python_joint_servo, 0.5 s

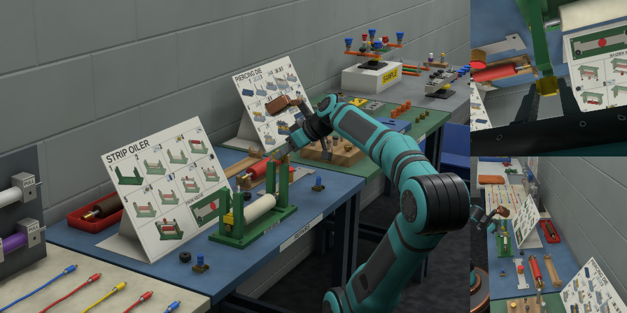R joints 58 -42 133 37 56 -55, 319 -199 999, 72 -19 -67, 25 97 0, 30. Base. Camera -169 1783 1724, 28 -90 -34, -95 -30 0
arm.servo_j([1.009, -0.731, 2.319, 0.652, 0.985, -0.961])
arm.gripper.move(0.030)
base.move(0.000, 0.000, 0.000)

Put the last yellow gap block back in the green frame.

arm.servo_j([0.997, -0.728, 2.336, 0.660, 0.961, -0.967])
arm.gripper.move(0.000)
